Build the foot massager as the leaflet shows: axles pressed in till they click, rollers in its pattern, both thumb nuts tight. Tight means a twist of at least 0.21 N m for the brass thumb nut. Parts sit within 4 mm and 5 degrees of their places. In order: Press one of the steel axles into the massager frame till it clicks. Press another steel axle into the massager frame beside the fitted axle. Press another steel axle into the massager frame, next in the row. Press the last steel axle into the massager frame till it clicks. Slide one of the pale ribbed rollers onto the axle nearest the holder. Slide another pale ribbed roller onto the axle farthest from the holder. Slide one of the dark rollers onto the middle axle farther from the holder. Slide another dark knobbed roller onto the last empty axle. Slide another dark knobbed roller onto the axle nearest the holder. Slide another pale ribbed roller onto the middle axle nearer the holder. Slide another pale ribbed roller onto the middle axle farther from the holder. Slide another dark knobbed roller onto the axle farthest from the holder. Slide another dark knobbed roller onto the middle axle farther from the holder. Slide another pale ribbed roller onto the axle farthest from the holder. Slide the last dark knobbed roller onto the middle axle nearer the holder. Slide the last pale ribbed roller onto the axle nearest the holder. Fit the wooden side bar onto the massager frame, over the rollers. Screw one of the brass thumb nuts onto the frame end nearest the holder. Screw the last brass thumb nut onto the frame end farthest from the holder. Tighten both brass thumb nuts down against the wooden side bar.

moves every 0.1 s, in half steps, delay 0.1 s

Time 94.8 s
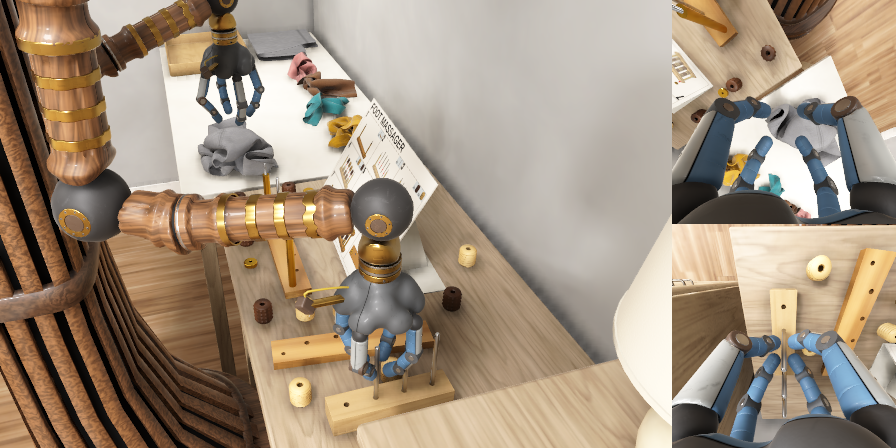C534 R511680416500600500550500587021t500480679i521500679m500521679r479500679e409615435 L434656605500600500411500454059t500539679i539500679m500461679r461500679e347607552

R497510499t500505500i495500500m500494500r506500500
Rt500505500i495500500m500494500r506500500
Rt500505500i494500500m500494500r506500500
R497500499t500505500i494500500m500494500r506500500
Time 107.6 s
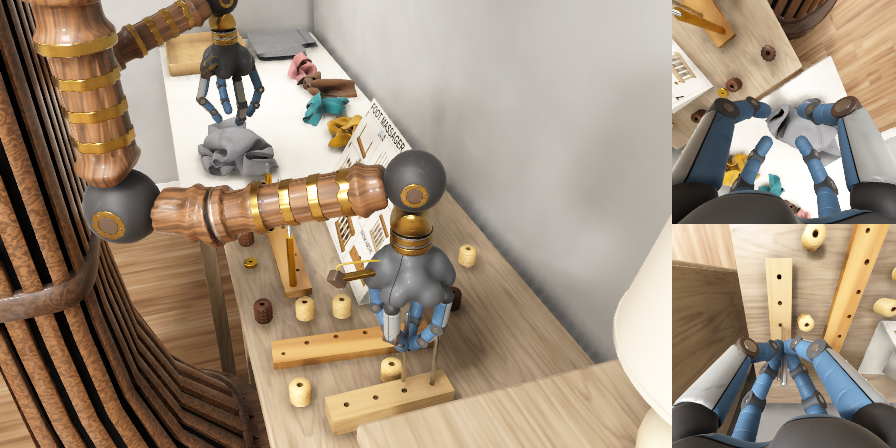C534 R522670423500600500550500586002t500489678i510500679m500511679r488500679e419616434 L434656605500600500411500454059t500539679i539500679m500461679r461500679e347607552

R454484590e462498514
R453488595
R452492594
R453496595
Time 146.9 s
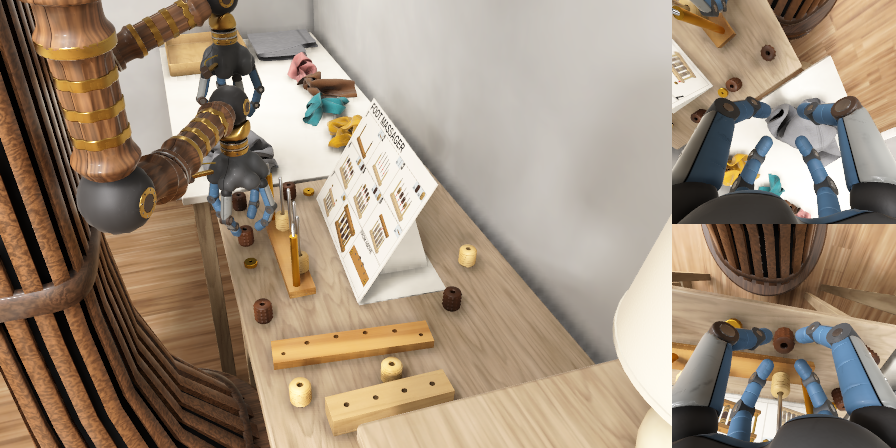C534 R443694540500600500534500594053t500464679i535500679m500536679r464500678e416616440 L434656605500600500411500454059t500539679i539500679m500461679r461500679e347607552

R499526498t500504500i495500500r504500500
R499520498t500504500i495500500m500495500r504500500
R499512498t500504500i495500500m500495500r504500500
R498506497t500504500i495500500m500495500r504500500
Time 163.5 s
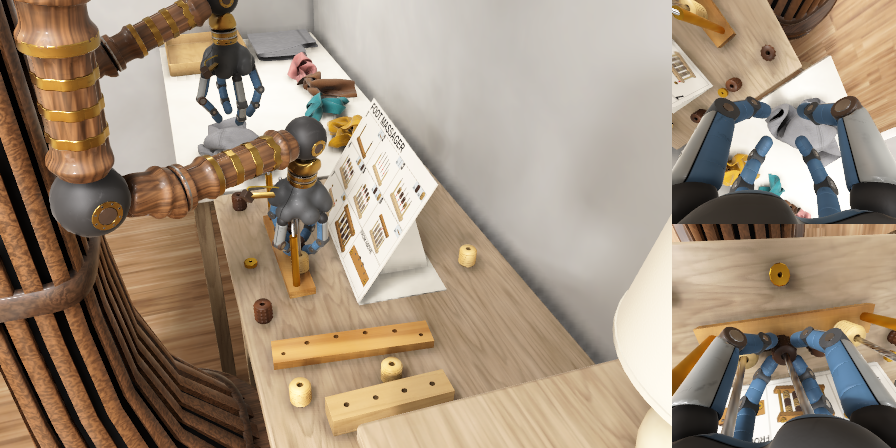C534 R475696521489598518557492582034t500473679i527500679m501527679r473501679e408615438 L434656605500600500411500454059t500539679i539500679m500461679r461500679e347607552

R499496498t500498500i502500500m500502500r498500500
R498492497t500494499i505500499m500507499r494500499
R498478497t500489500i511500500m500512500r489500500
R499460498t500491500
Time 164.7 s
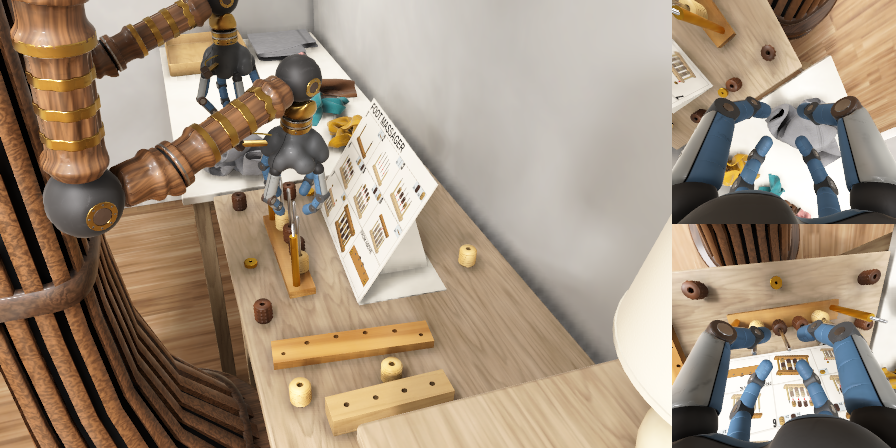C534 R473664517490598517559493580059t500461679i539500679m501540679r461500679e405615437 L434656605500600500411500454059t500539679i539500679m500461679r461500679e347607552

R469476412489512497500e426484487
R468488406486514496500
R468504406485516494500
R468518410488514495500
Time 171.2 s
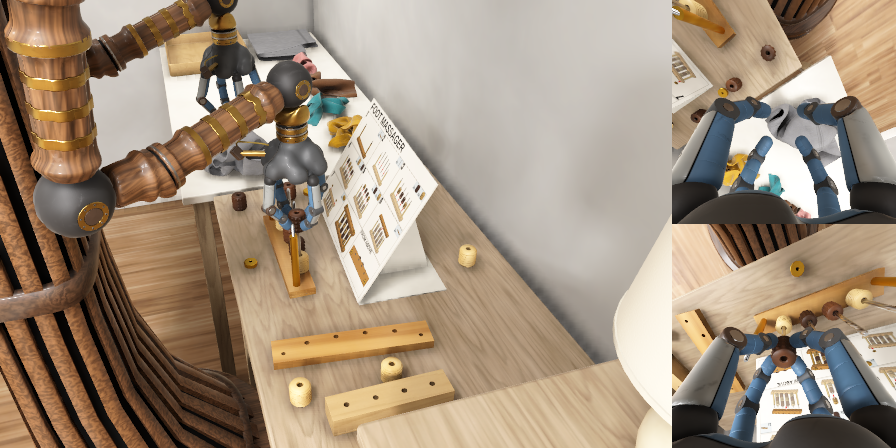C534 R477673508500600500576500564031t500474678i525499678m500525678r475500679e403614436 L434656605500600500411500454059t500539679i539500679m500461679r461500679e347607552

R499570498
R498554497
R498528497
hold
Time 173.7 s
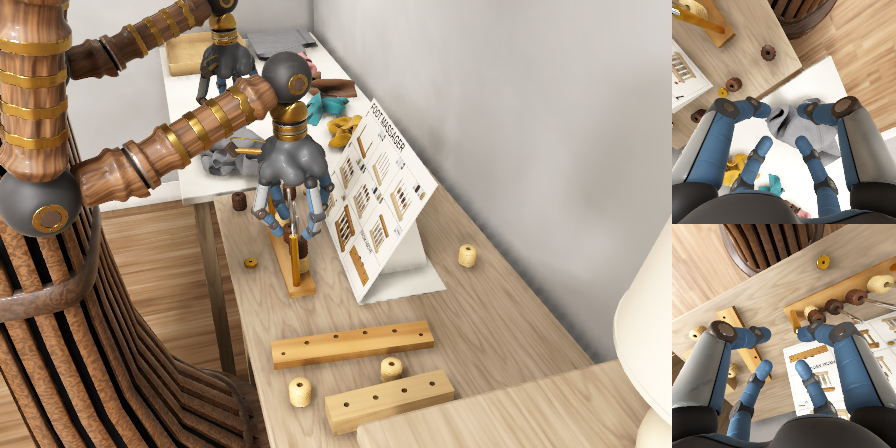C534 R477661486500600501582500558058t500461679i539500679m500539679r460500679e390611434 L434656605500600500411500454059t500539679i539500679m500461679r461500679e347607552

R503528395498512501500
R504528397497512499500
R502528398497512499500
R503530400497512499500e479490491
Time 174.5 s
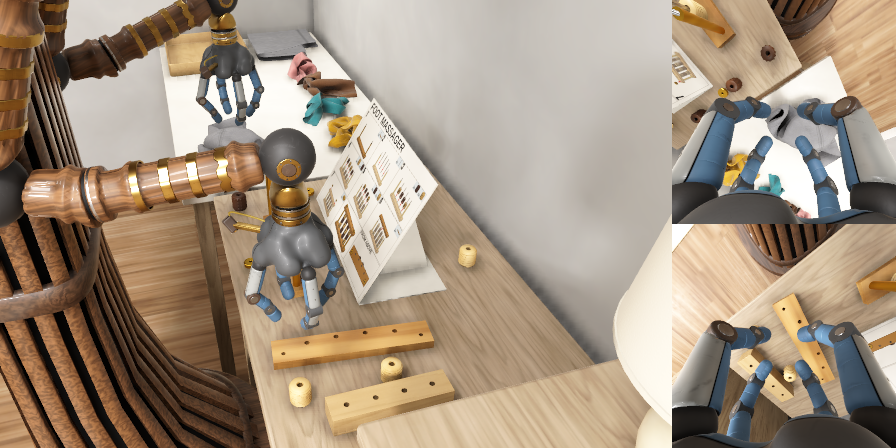C534 R479674441499600501591500541058t500461679i539500679m500539679r460500679e376606431 L433656605500600500411500454059t500539679i539500679m500461679r461500679e347608552

R503552427497508499500e501500493
R500554447497506499500e502502487
R499550470
R499542489
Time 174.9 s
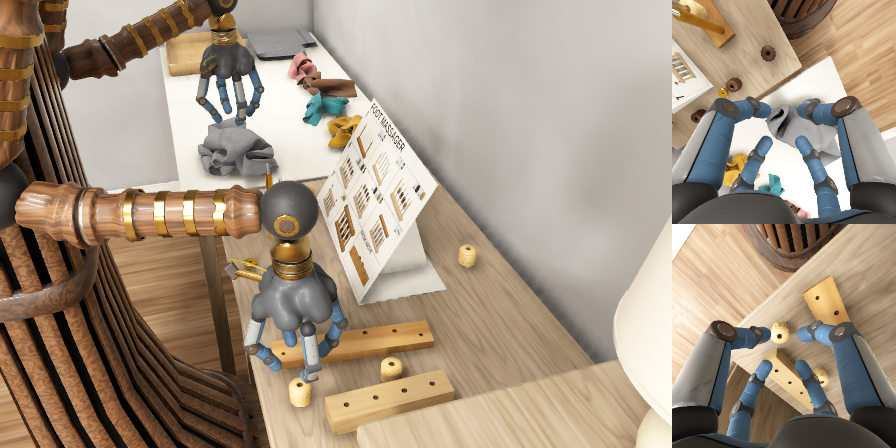C534 R480685425499600501593500536058t500461679i539500679m500539679r460500679e377606429 L434656605500600500411500454059t500539679i539500679m500461679r461500679e347607552

R499524498
R498508501
hold
R500500500500502500500
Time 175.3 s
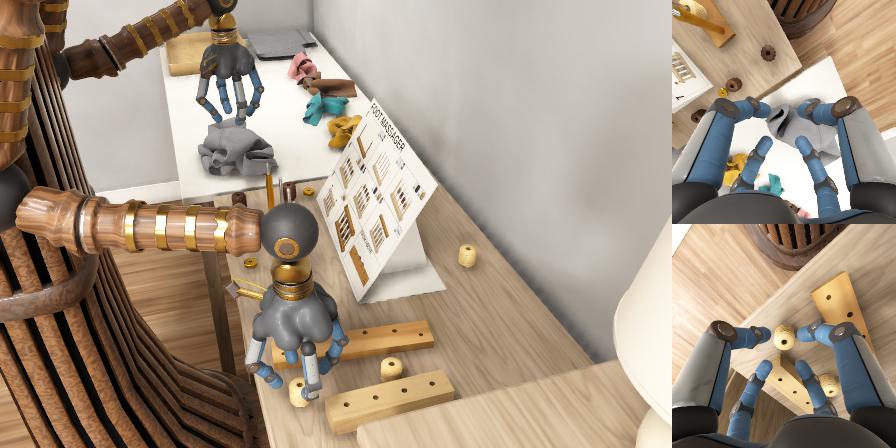C534 R480692424500600500594500535058t500461679i539500679m500539679r460500679e377607429 L434656605500600500411500454059t500539679i539500679m500461679r461500679e347607552

hold
hold
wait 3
R498500501
hold
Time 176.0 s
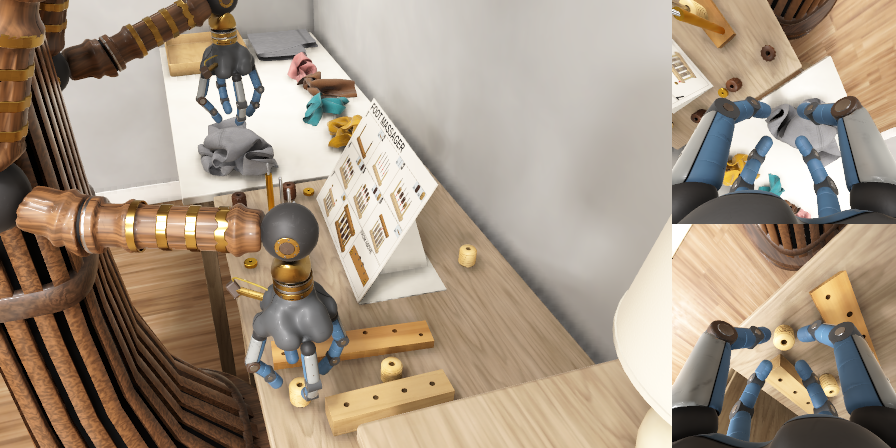C534 R480692424500600500594500535058t500461679i539500679m500539679r460500679e377607429 L434656605500600500411500454059t500539679i539500679m500461679r461500679e347607552

hold
hold
R499510498t500505500i495500500m500495500r505500500
R497522499500498500500
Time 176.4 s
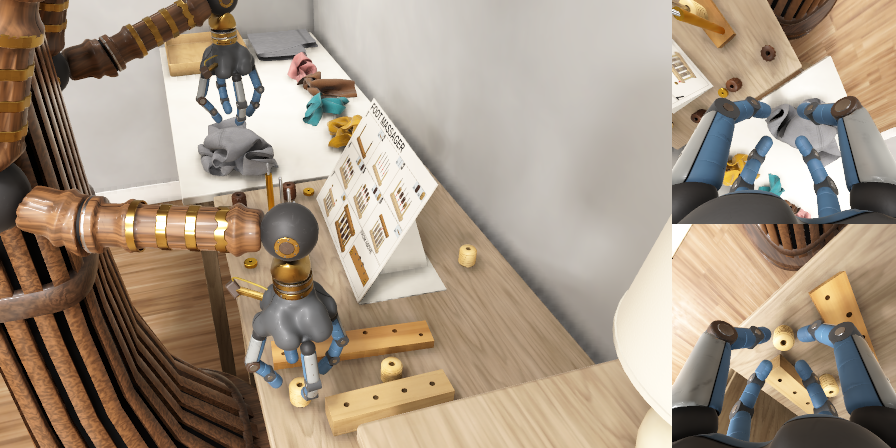C534 R480693424500600500594500535057t500462679i539500679m500538679r461500679e377607429 L433656605500600500411500454059t500539679i539500679m500461679r461500679e347607552

R498530501t500505500i494500500m500495500r505500500
R500534500t500505500i494500500m500494500r505500500
R500532500t500505500i494500500m500495500r505500500
R499524498t500505500i494500500m500494500r505500500
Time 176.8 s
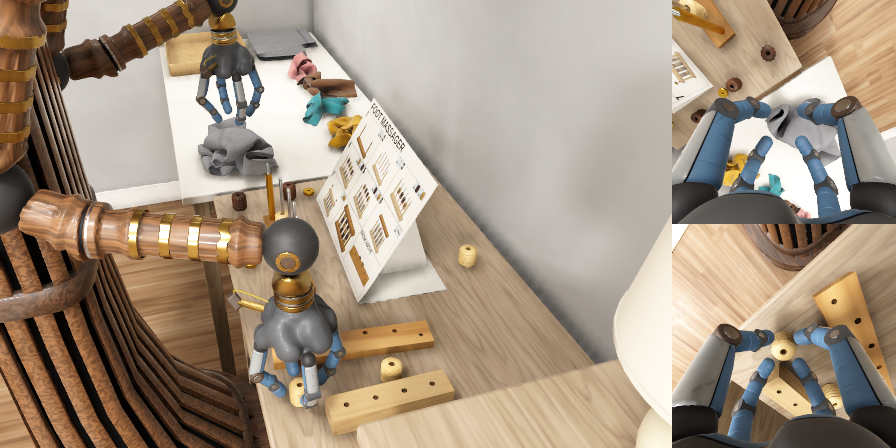C534 R479699424499600500594501535044t500468679i532500679m500532679r467500679e378607429 L433656605500600500411500454059t500539679i539500679m500461679r461500679e347607552

R499514498t500505500i494500500m500494500r505500500
R500506500t500505500i494500500m500494500r505500500
R500502500t500505500i494500500m500494500r505500500
Rt500500499i499500499m501499499r503500499
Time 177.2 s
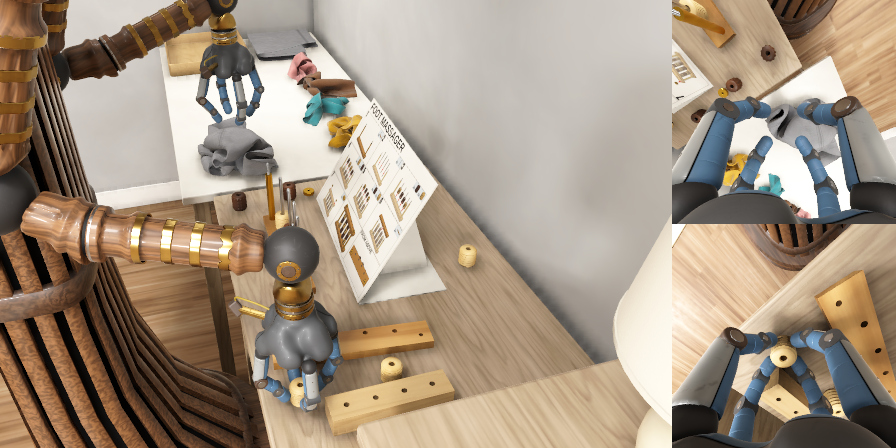C534 R479702424500600500594500535034t500473680i526500680m499527680r472500679e379607429 L434656605500600500411500454059t500539679i539500679m500461679r461500679e347607552

R499502498t500505497i492500496m501492496r507500497
Rt500510494i485500492m501485492r513500493
Rt500514494i480500490m500480490r518500491
R499496498t500513494r517500491
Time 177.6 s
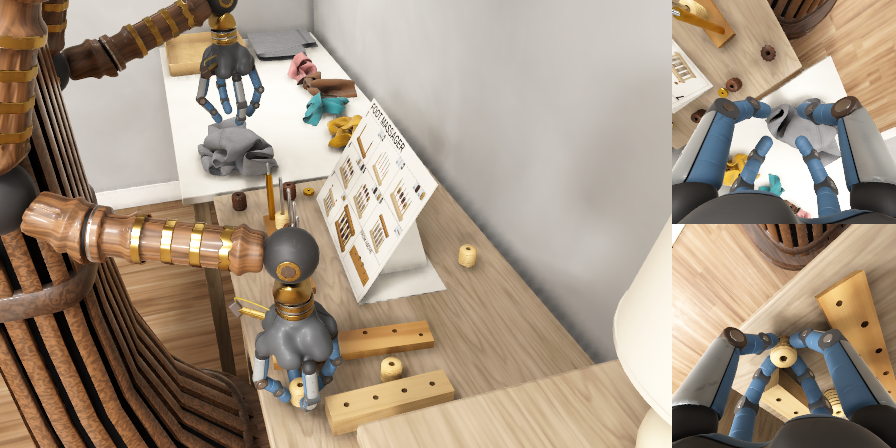C534 R480702424500600500594500535032t500474678i525500679m500526679r474500679e379607429 L434656605500600500411500454059t500539679i539500679m500461679r461500679e347607552

R497478499i482501490
R498456501
R499430503
R499410507
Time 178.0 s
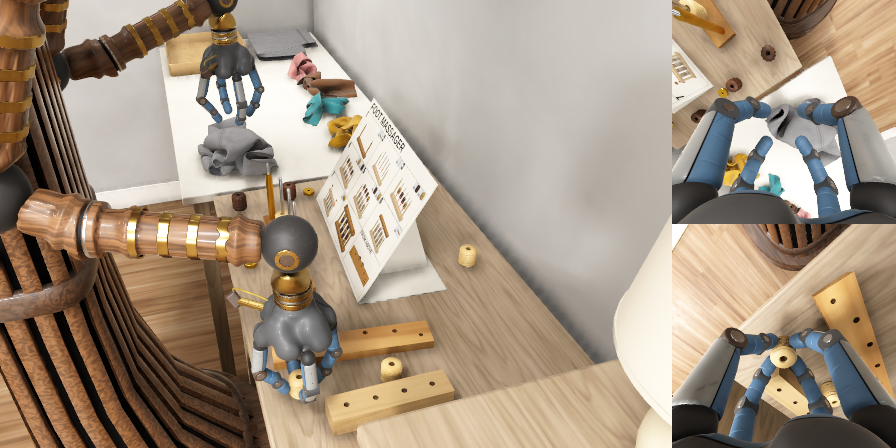C534 R479692424500600500594500535031t500475679i524500679m499526679r474500678e377606429 L434656605500600500411500454059t500539679i539500679m500461679r461500679e347607552

R498400517500496500500
R497400531500494500500
R498408549501492502500
R496420566501488502500
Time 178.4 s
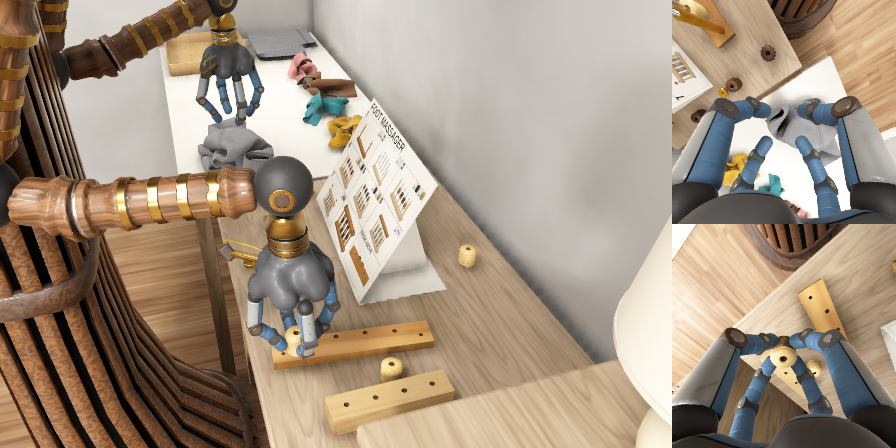C534 R479673429501600500592499538031t500475679i524500679m499525679r474500678e375606428 L433656605500600500411500454059t500539679i539500679m500461679r461500679e347607552

R497436580501486502500
R495448593501484502500
R494462600501482502500
R493474602501480502500
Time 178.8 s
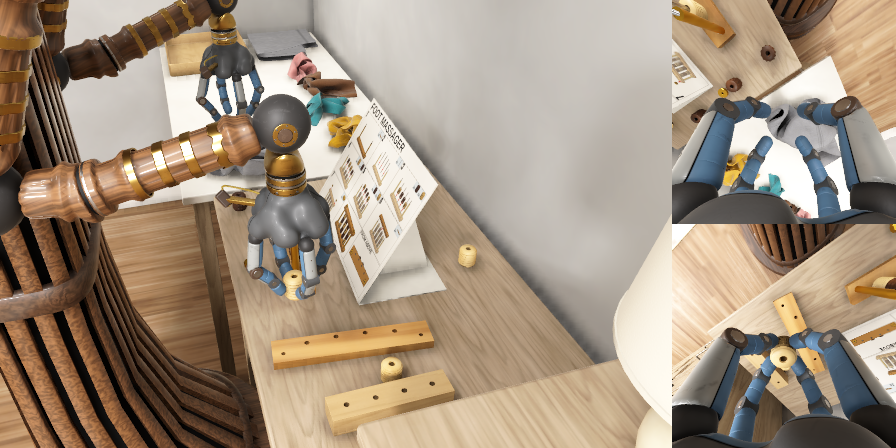C534 R478660448501600500587499549031t500475679i524500679m499526679r474500678e377606426 L433656605500600500411500454059t500539679i539500679m500461679r461500679e347607552

R494484604500480500500
R494490607500480500500
R494494607501480502500
R494494607503482501500
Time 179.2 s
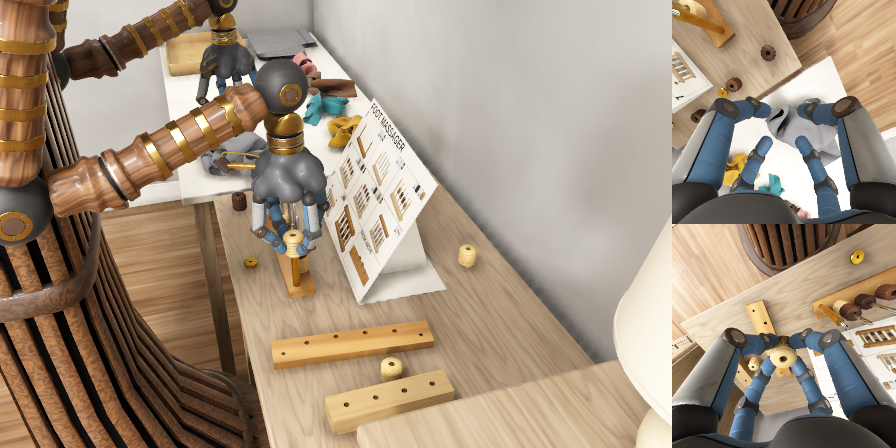C534 R477656475500600499578500563031t500475679i524500679m499526679r474500678e388611426 L433656605500600500411500454059t500539679i539500679m500461679r461500679e347607552

R494494607503482501500
R494496607503480501500
R493496605503480501500
R494498604503480501500
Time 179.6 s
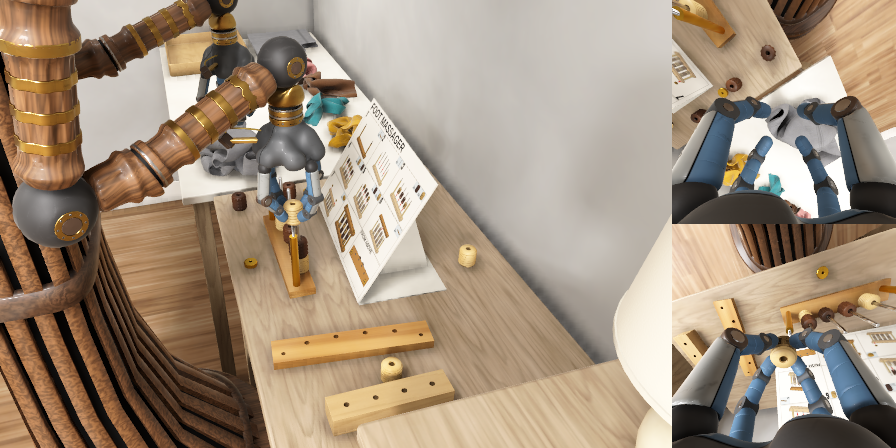C534 R476656496500600499569500572031t500475679i524500679m499526679r474500678e399613430 L434656605500600500411500454059t500539679i539500679m500461679r461500679e347607552

R495500601503482501500
R495504593503482501500
R495510572503486501500
R496514546503492501500
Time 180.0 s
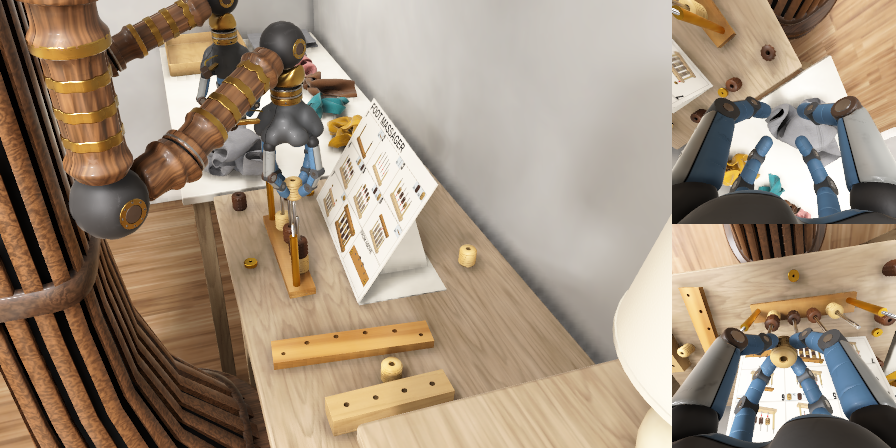C534 R475656518501600499559501581031t500475679i524500679m499526679r474500678e415616437 L434656605500600500411500454059t500539679i539500679m500461679r461500679e347607552

R497514520i483502491m502481490r517499491
R497512504
R499506498
R500504496
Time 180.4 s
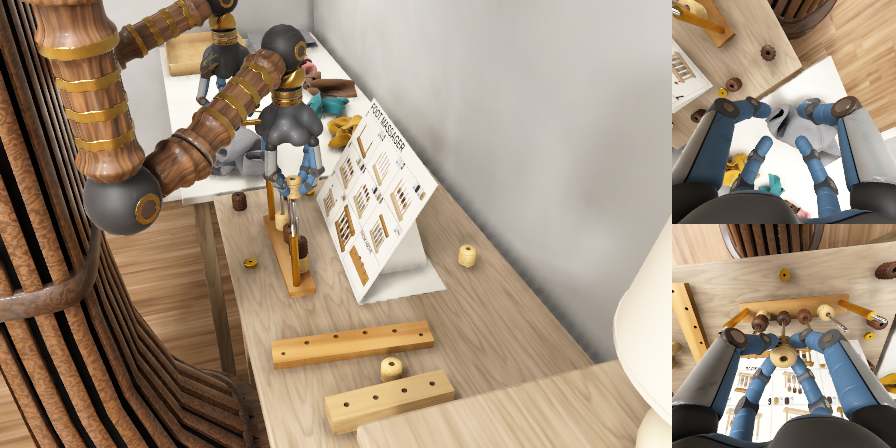C534 R474659522500600499557501582031t500475679i524500679m499526679r474500678e419616439 L434656605500600500411500454059t500539679i539500679m500461679r461500679e347607552

hold
R499500498
hold
hold
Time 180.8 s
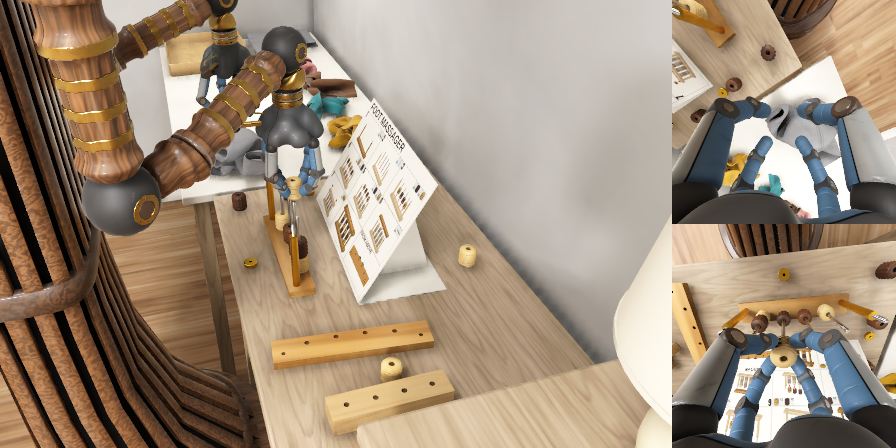C534 R474660522500600500557500582031t500475679i524500679m499526679r474500678e418616439 L434656605500600500411500454059t500539679i539500679m500461679r461500679e347607552

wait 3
R498498497
hold
hold
R498510497
R497520495
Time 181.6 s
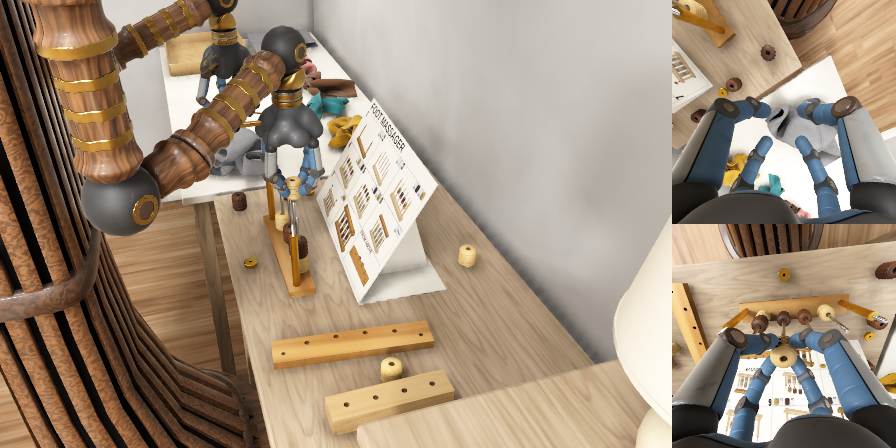C534 R474660522500600500557500582031t500475679i524500679m499526679r474500678e418616439 L434656605500600500411500454059t500539679i539500679m500461679r461500679e347607552

R497520495
R498520497
R499536498
R499556498
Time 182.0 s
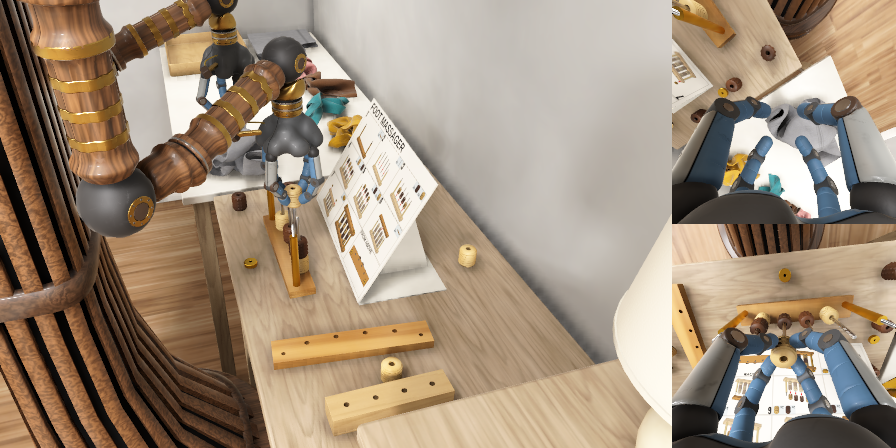C534 R474665522500600500557500582031t500475679i524500679m499526679r474500678e417616438 L434656605500600500411500454059t500539679i539500679m500461679r461500679e347607552

R499572498
R498578497
R498570497
R498554497
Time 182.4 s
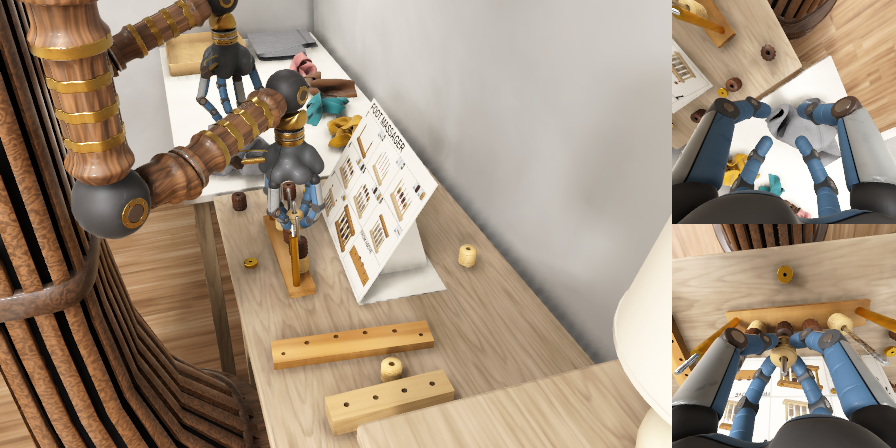C534 R474682522500600499557501582031t500475679i524500679m499526679r474500678e415616437 L434656605500600500411500454059t500539679i539500679m500461679r461500679e347607552

R498528497
hold
hold
R499500498t500509496i487502494m502486493r513499494
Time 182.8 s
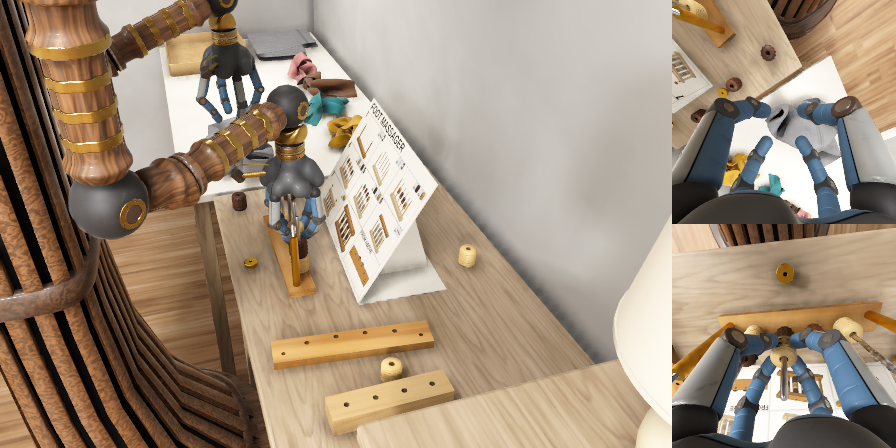C534 R474687522500600500557500582031t500475679i524500679m499526679r474500678e414616437 L434656605500600500411500454059t500539679i539500679m500461679r461500679e347607552

R499502498t500503499i496501498m501495498r504500498
R499500498t500499500i501500500m500501500r499500500
R499496498t500499500i501500500m500501500r499500500
R499496498t500498500i501500500m500501500r499500500
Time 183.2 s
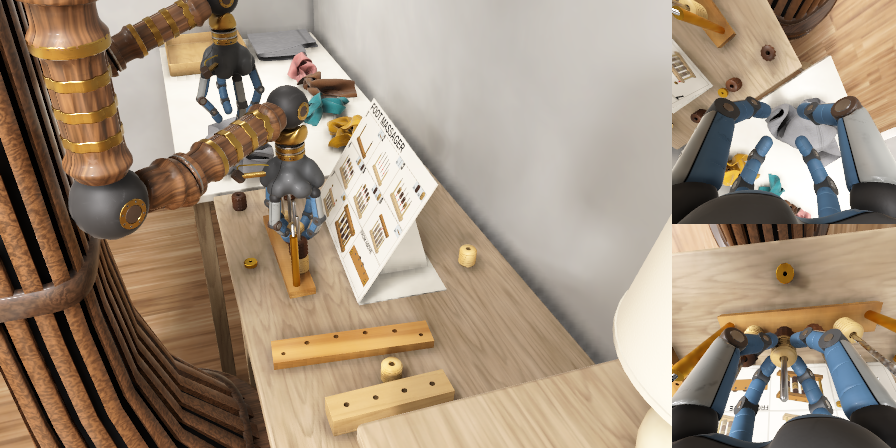C534 R474687522500600500557500582034t500474679i526500679m499527679r472500679e414616437 L434656605500600500411500454059t500539679i539500679m500461679r461500679e347607552

R498492497t500498499i502500499m500502499r498500499
R498476497t500494499i506500499m500506499r494500499
R499454498502498499500t500490500i512500500m500511500r489500500
R503428498505498497500t500490500
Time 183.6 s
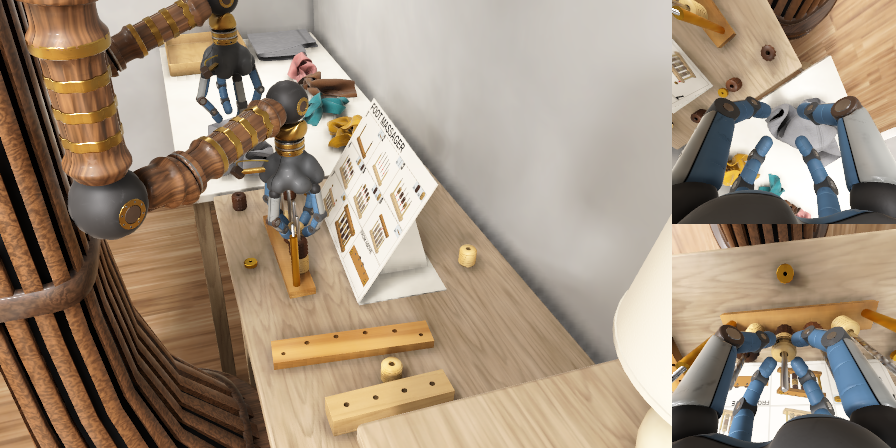C534 R474682522500600500556499583046t500467678i532500678m499533679r467500678e414616436 L434656605500600500411500454059t500539679i539500679m500461679r461500679e347607552

R509408495509498495500m501506500
R522398494513494490500
R536400494515490487500
R552408494512486489500m500501500
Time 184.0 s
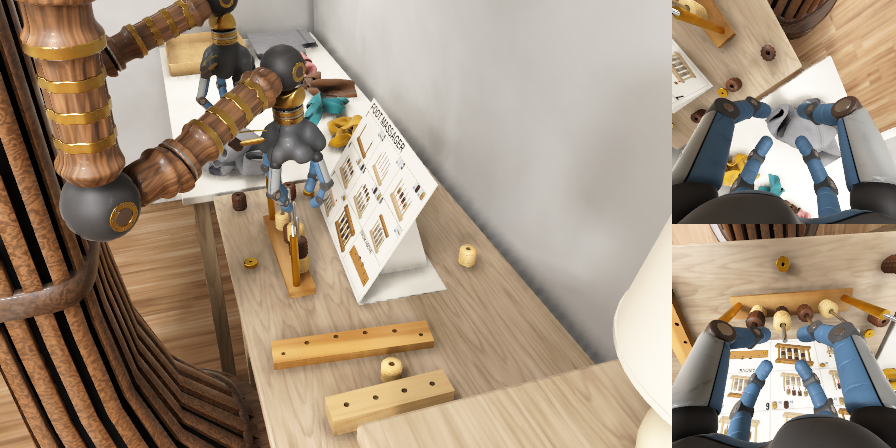C534 R478663522506599509553489584058t500461678i539500679m500539679r461500679e412615435 L434656605500600500411500454059t500539679i539500679m500461679r461500679e347607552

R565416493504482491500
R579426494501480493500
R589438496499478494500
R596448494496476493500
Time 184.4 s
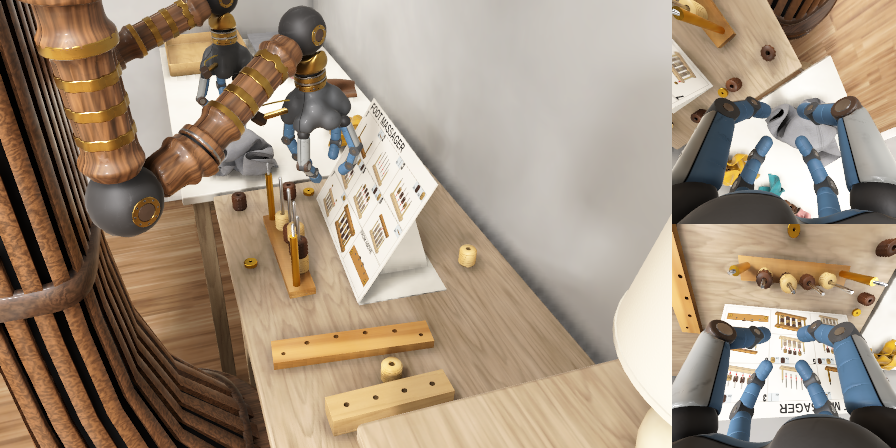C534 R493646521511598514540483590059t500461678i539500679m500539679r461500679e420616438 L434656605500600500411500454059t500539679i539500679m500461679r461500679e347607552

R600456494496474493500
R600466494496472493500
R603472492496474493500
R603472492496474493500
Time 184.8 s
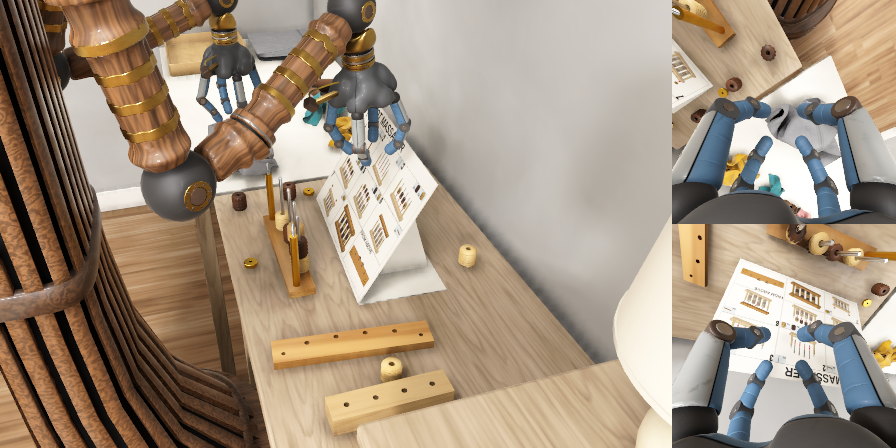C534 R516637520513598513519485597059t500461678i539500679m500539679r461500679e438614445 L434656605500600500411500454059t500539679i539500679m500461679r461500679e347607552

R603474492498474492500
R604480494498472492500e580476508
R606486493496472493500
R603500490496474493500
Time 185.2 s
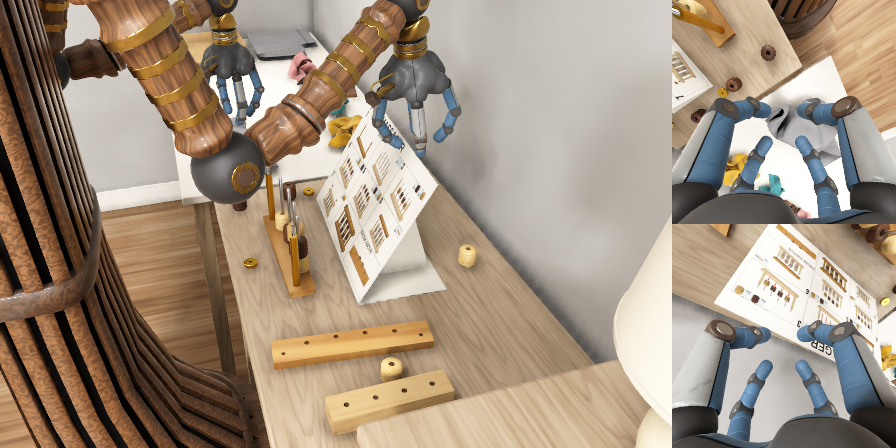C534 R540633519514598513498487599059t500461678i539500679m500539679r461500679e456609449 L434656605500600500411500454059t500539679i539500679m500461679r461500679e347607552

R596514494498476492500
R584532494499478494500
R570550495499482494500
R553570496498486497500
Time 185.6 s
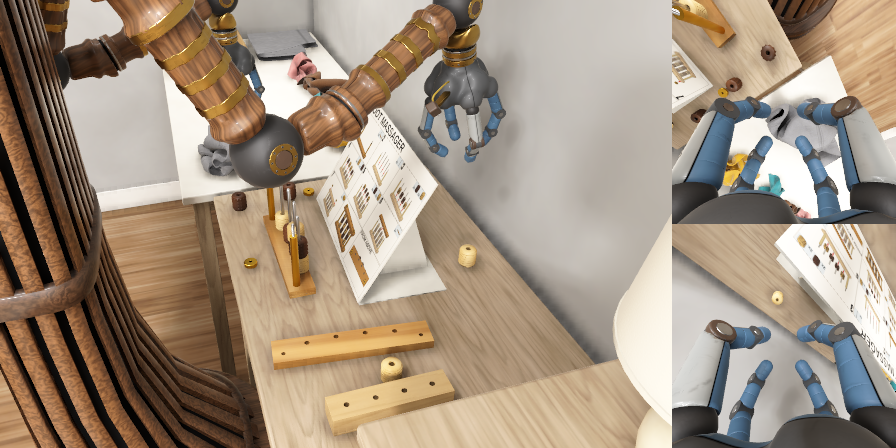C534 R561638518515598513479490597059t500461678i539500679m500539679r460500679e470603450 L434656605500600500411500454059t500539679i539500679m500461679r461500679e347607552

R537586497497490499500
R521598497496494505500
R509606500494498510500
R501610502493500513500
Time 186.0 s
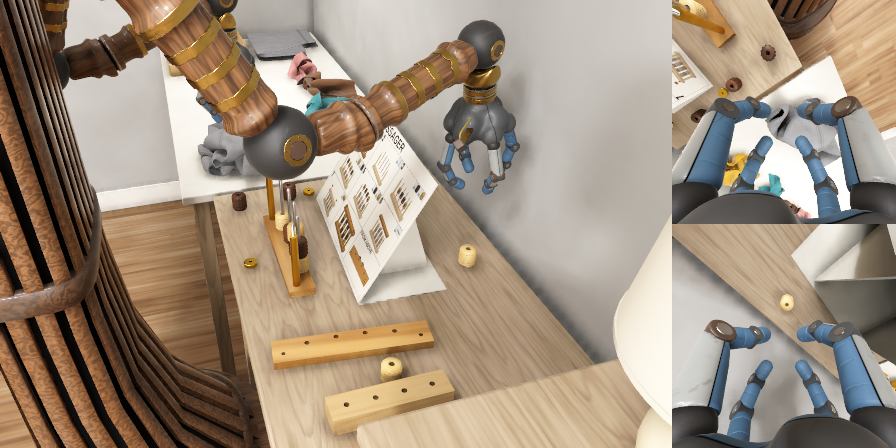C534 R569661518509599510472493596059t500461678i539500679m500539679r460500679e477599451 L434656605500600500411500454059t500539679i539500679m500461679r461500679e347607552

R498608501492500511500
R495604498497500506500
R495598498
R495576498
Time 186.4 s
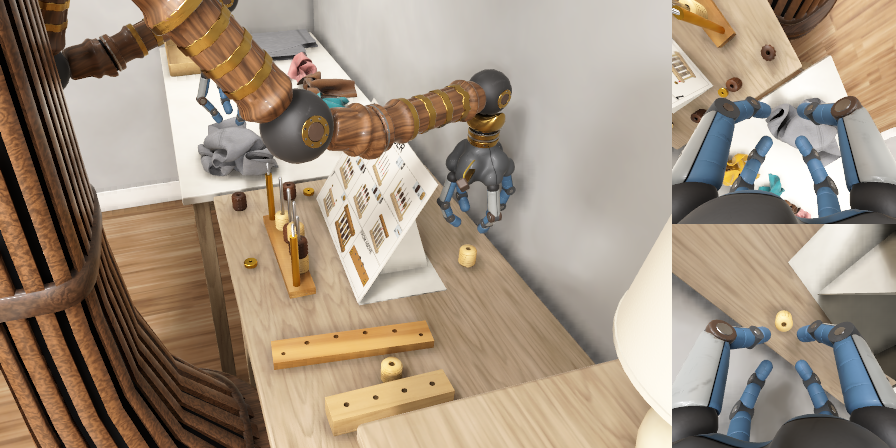C534 R569681518502600506472495596059t500461678i539500679m500539679r460500679e482596455 L434656605500600500411500454059t500539679i539500679m500461679r461500679e347607552

R495552498
R495528498
R495510498
R497502499
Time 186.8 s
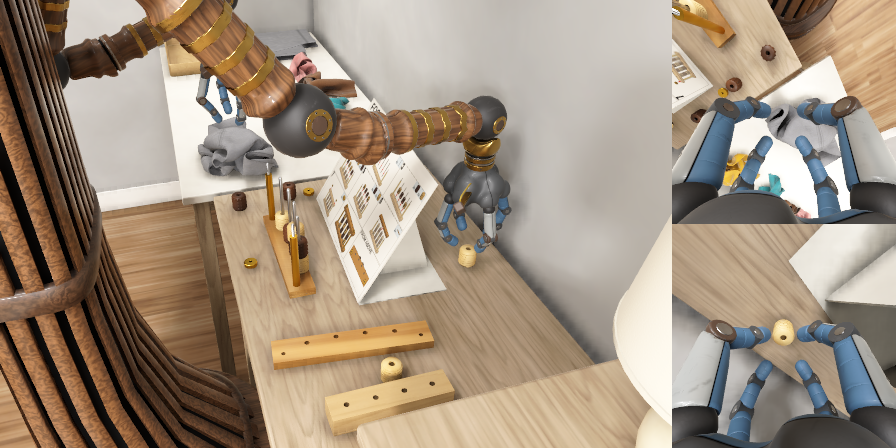C534 R569691518503600506472495596059t500461678i539500679m500539679r460500679e483594457 L434656605500600500411500454059t500539679i539500679m500461679r461500679e347607552

hold
hold
hold
R495508491498502501500t500504501i494500500m500495500r505500500
R492520486
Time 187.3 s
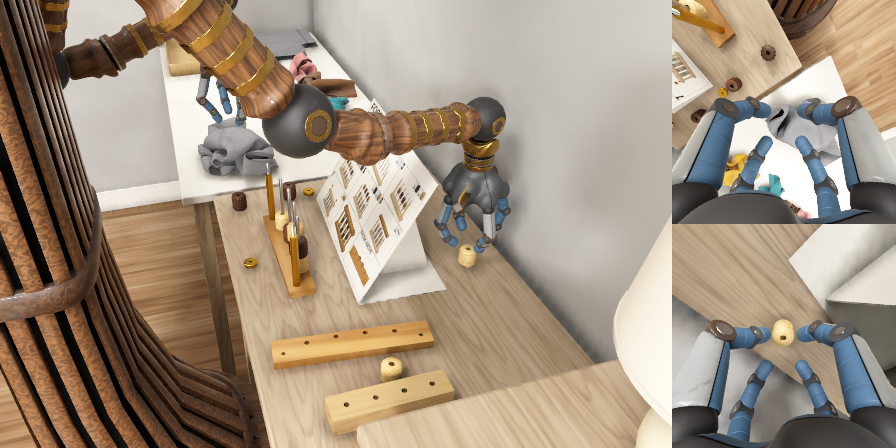C534 R569692518503600506473495596059t500461678i539500679m500539679r461500679e482595457 L434656605500600500411500454059t500539679i539500679m500461679r461500679e347607552

R493530488t500505500i494500500m500495500r505500500
R496536493t500506500i494500500m500495500r505500500
R499530498t500506500i494500500m500495500r505500500
R499522498t500505500i494500500m500495500r505500500
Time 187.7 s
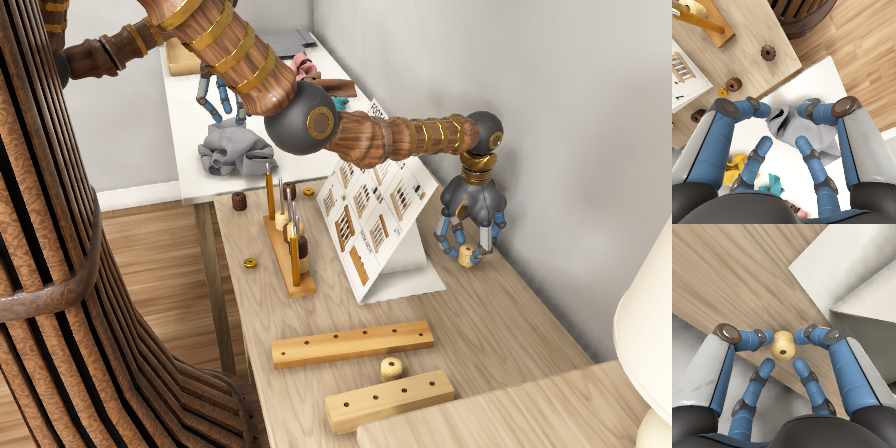C534 R568700516503600506473495596044t500469679i530500679m500532679r468500679e484593459 L434656605500600500411500454059t500539679i539500679m500461679r461500679e347607552

R499512498t500506500i494500500m500495500r505500500
R496506497t500506500i494500500m500495500r505500500
Rt500506500i494500500m500495500r505500500
R499500498t500500499i499500499m500495500r500500499
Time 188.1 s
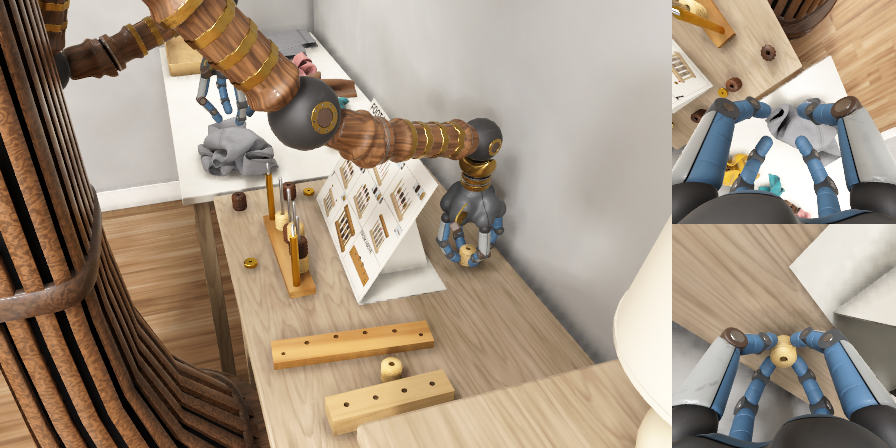C534 R568702516503600506473495596033t500475680i526500680m500527679r471500680e484593459 L434656605500600500411500454059t500539679i539500679m500461679r461500679e347607552

Rt500505497i491500495m500493496r508500496
Rt500510495i485500492m500487493r514500493
Rt500514493i480500489m500483490r520500490
Rt500513494r519500491
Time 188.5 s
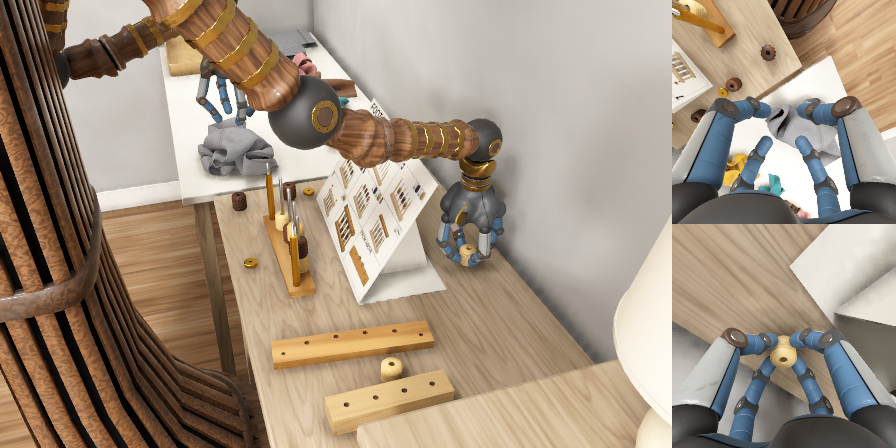C534 R568702516503600506473495596031t500476679i525500679m500526679r472500679e485592460 L434656605500600500411500454059t500539679i539500679m500461679r461500679e347607552

Ri481500490m500483491
hold
hold
R496478497
R498454497
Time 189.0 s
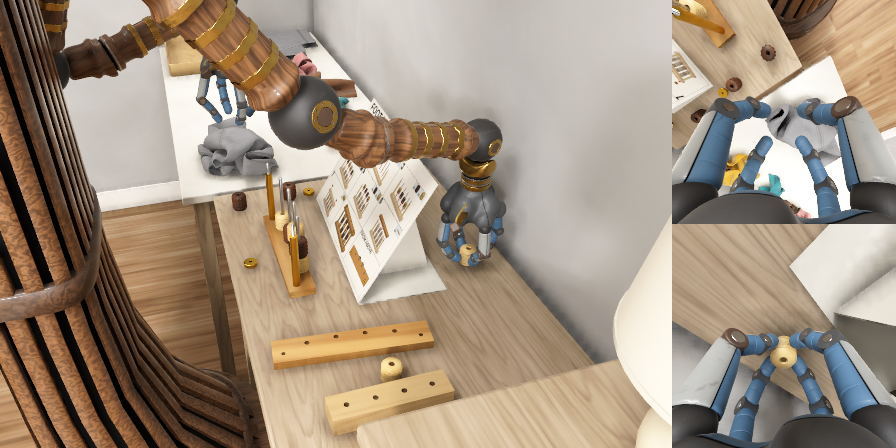C534 R568702516503600506473495596031t500476679i524500679m500526678r473500678e484593459 L434656605500600500411500454059t500539679i539500679m500461679r461500679e347607552

R498430497
R499410498
R499398498500500500500
R501394497
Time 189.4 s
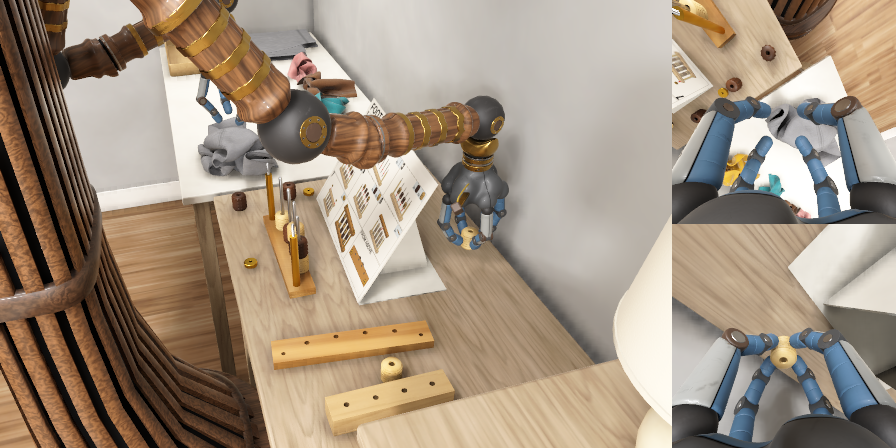C534 R568685516504600506473495596031t500476679i524500679m500526678r473500678e479597454 L434656605500600500411500454059t500539679i539500679m500461679r461500679e347607552

R498394497503500496500
R499392498506500490500
R494394497507502487500
R487394498508502486500
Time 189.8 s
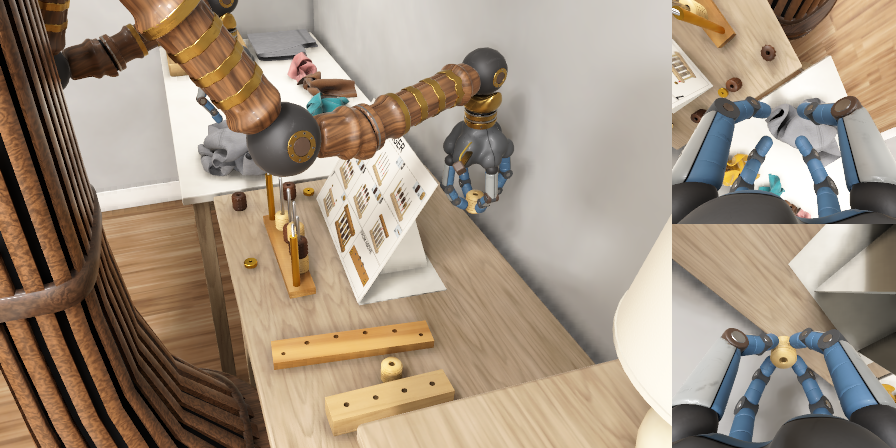C534 R568661516510599509473494596031t500476679i524500679m500526678r473500678e475601450 L434656605500600500411500454059t500539679i539500679m500461679r461500679e347607552

R478400501506504490500
R466406505504508495500
R450422510503510501500
R437436510502514503500
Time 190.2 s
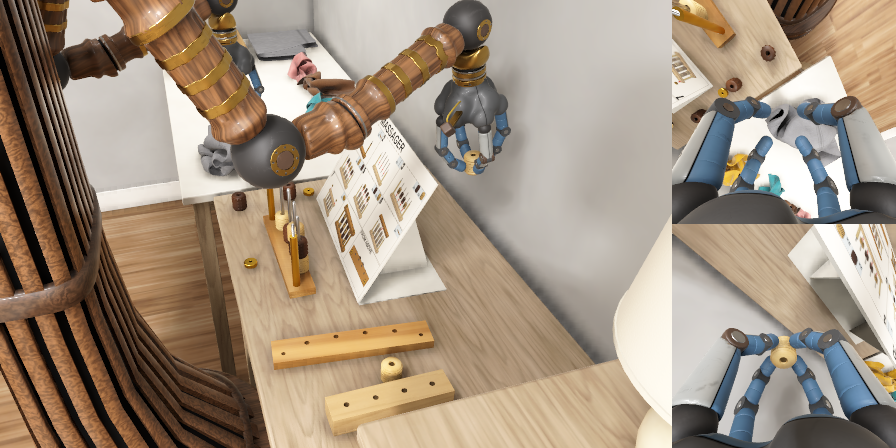C534 R563642517517598513476491597031t500476679i524500679m500526678r473500678e471603449 L433656605500600500411500454059t500539679i539500679m500461679r461500679e347607552

R420450513502518503500
R406464516505520504500
R398480519505522504500
R396494520503524505500
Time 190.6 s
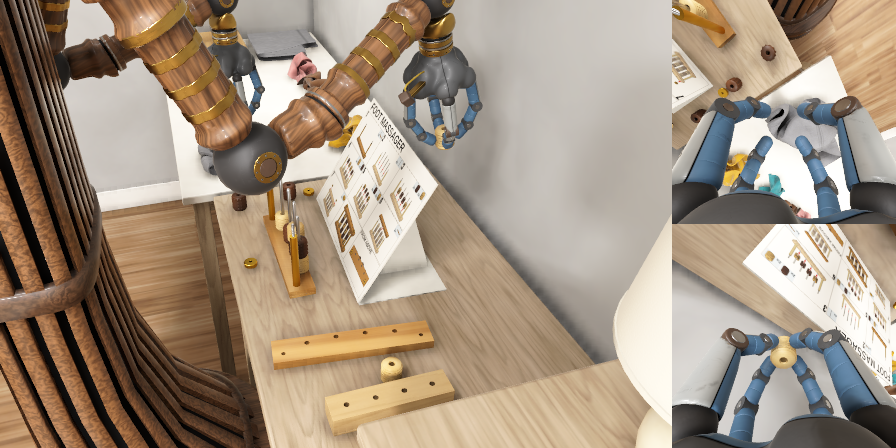C534 R547631521517597514489488599031t500476679i524500679m500526678r473500678e463607450 L434656605500600500411500454059t500539679i539500679m500461679r461500679e347607552

R395506518503524505500
R395512518504522507500
R395514518504522507500
R396514520505524504500
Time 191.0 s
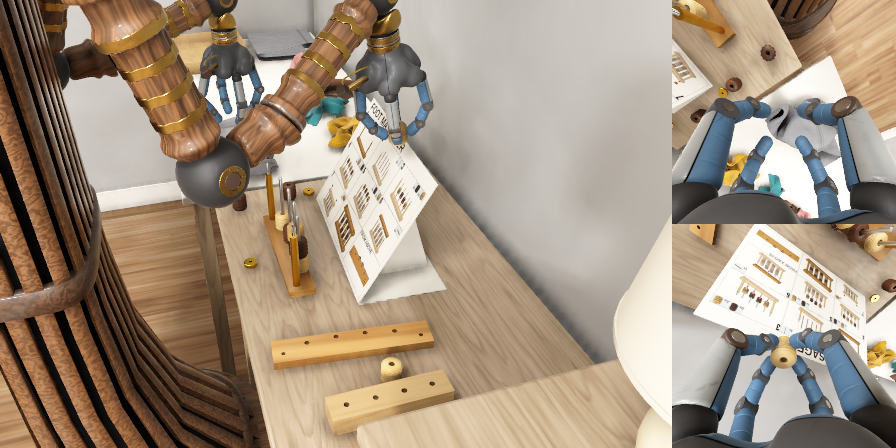C534 R524631525517598514507485599031t500476679i524500679m500526678r473500678e449611449 L434656605500600500411500454059t500539679i539500679m500461679r461500679e347607552

R395516518505524504500
R395518518504522507500
R398522519504520507500
R401528517506522506500
